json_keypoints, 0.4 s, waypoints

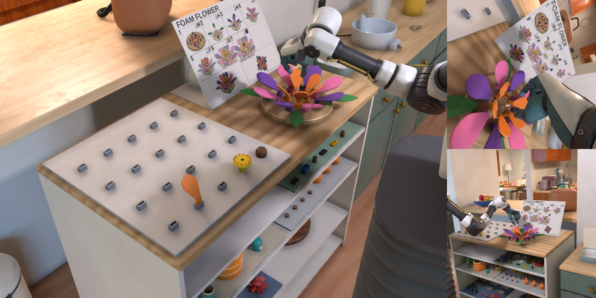R 479 -516 144, -9 -34 -94, 98 -22 -1, 16, tips 15 25 124, 15 69 126, 6 43 74, -10 40 66, -22 40 58. Base. Camera 136 701 774, 35 -72 -59, -90 -43 -2
{"arm": {"points": [489.0, -474.8, 256.1, 460.9, -511.9, 144.0, 496.4, -519.7, 143.5], "thumb": [14.6, 24.6, 124.4], "index": [14.9, 68.9, 125.6], "middle": [6.0, 43.1, 73.7], "ring": [-10.0, 40.4, 65.7], "little": [-21.9, 39.9, 58.4]}, "base": [0.0, 0.0, 0.000]}

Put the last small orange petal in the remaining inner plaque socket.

{"arm": {"points": [489.8, -459.3, 254.0, 464.8, -500.2, 142.6, 500.0, -504.0, 141.7], "thumb": [14.7, 25.7, 124.4], "index": [14.7, 69.0, 125.5], "middle": [5.7, 43.3, 74.2], "ring": [-10.1, 40.2, 65.4], "little": [-20.7, 38.9, 59.6]}}
